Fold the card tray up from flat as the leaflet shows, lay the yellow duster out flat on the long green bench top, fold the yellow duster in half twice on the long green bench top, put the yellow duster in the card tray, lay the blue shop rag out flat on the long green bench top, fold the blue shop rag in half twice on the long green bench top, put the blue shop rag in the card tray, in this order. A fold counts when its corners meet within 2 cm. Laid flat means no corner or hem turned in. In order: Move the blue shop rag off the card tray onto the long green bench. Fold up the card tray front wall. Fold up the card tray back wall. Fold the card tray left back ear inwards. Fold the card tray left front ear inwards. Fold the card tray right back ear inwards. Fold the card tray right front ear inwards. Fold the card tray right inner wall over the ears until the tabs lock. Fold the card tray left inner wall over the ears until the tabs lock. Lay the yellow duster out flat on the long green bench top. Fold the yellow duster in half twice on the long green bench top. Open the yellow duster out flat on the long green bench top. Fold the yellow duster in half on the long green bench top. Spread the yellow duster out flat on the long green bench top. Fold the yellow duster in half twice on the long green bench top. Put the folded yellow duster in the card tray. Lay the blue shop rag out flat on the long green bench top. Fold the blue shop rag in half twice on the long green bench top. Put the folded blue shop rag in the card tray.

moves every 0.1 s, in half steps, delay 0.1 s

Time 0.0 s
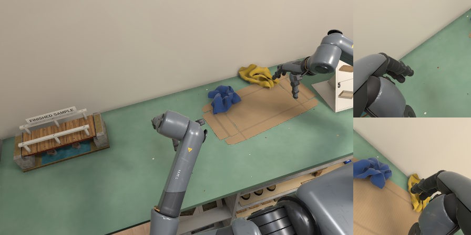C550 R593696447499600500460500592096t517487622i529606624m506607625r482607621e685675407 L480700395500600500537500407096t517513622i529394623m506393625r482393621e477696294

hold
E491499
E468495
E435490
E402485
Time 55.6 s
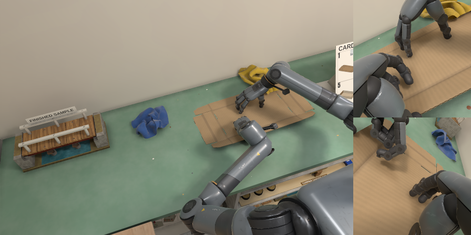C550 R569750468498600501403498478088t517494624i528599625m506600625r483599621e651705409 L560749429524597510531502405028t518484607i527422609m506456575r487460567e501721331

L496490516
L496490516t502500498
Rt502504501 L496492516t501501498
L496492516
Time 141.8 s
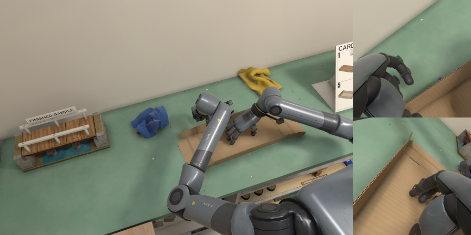C550 R553750426498600500405498468089t517494624i528599625m506599624r483599621e656717400 L514737437511598485533482407029t517485608i527423609m506456575r487460566e492708338

hold
hold
L492502510500508500500
L485496509497516501500
L478492510497524501500e485476500
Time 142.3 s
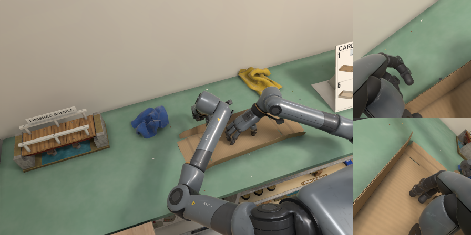C550 R553750426498600500405498468089t517494624i528599625m506599624r483599621e656717400 L514736437511598485531482407029t517485608i527423609m506456575r487460566e492708338

L473488513497530503500
L471488512497534503500
L471488512497534503500
Rt498512502m500496502 L470488514497534501500
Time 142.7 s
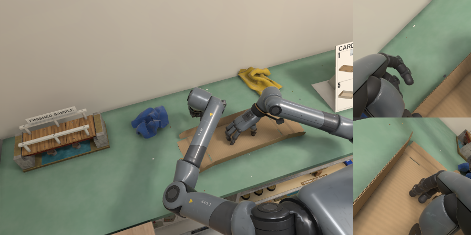C550 R553750426498600500405498468089t517494624i528599625m506599624r483599621e656716400 L509733438505598481511481402029t517485608i527423609m506456575r487460566e489702338

L470488514497534501500
L469488511497532503500
L470490509497532503500
L468496504497534501500
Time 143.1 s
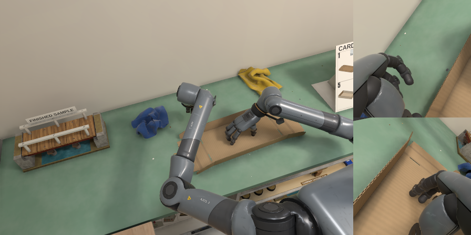C550 R553750426498600500405498468089t517494624i528599625m506599624r483599621e656716400 L503729439498598479486479403029t517485608i527423609m506456575r487460566e487698340

L466500499497534501500
L465502496497534501500
L463506495497534501500
L463508495497532501500
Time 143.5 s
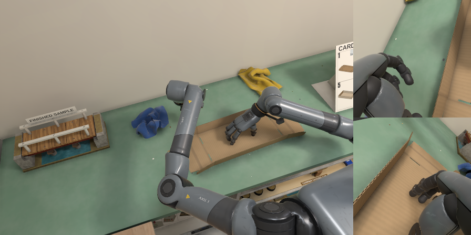C550 R553750426497600500405498468089t517494624i528599625m506599625r483599621e656716400 L496727438491597480463478410029t517485608i527423609m506456575r487460566e486694341

L463506495496532500500
L463506495496534500500
Rt497511502 L463506495497534501500
L464506494497534501500
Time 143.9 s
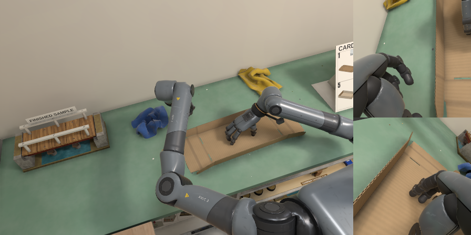C550 R553750426497600500405498468089t517494624i528599625m506599625r483599621e656716400 L488727435485597481441476423029t517485608i527423609m506456575r487460566e485692341

Rt497511501 L464504494497532501500
L466506494497530501500
Rt497510501 L469508496497528501500
L476506501497522501500
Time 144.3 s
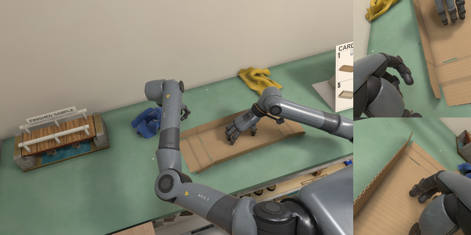C550 R553750426497600500405498468089t517494623i528599625m506599625r483599621e656716400 L481727432480597484425475439029t517485608i527423609m506456575r487460566e485689342

L482506501497514501500
L490508504497508501500
hold
Rt497511502 L497506507
